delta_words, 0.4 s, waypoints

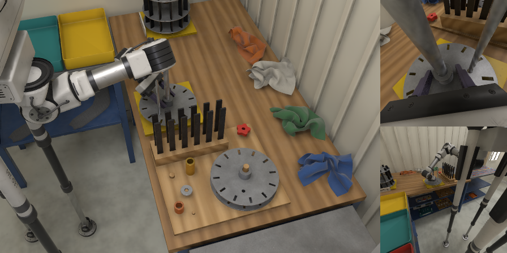R -92 1115 1069, 70 61 -37, -48 1 -88, 56. Base. Camera 1987, 0 77 64, 100 0 0

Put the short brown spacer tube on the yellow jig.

R left 11 up 14 away 7 B500500500
